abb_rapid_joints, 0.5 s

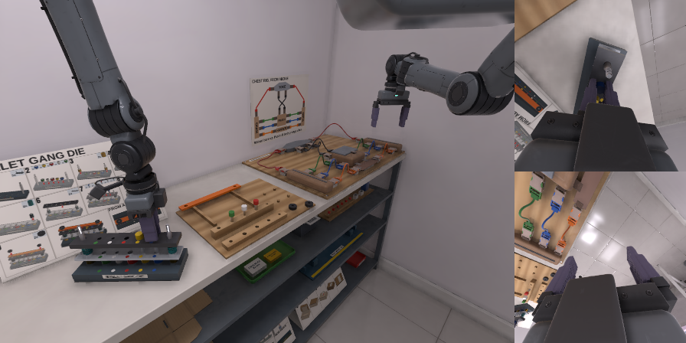R joints 30 -3 -4 74 -4 -104 9, 590 -188 258, 0 0 -100, 0 -100 0, 94. L joints -1 93 -83 105 -6 -12 13, 72 541 111, 0 0 -100, -98 -19 0, 17. Torso joints 787. Base. Camera -407 239 490, 91 8 -40, 8 -100 -2
T_ROB_R: MoveAbsJ [29.5,-3.3,-4.0,74.2,-3.9,-103.9,8.9], vmax, fine, tool0;
T_ROB_R: g_MoveTo 94.0;
T_ROB_L: MoveAbsJ [-1.0,93.3,-83.2,105.5,-5.7,-12.1,12.6], vmax, fine, tool0;
T_ROB_L: g_MoveTo 16.5;
Set_torso [786.7];
Set_base [0.0,0.0,0.0];

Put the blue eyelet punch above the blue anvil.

T_ROB_L: MoveAbsJ [-1.0,93.0,-83.2,105.1,-5.7,-12.2,12.6], vmax, fine, tool0;
T_ROB_L: g_MoveTo 31.5;
Set_base [-0.1,0.1,0.0];
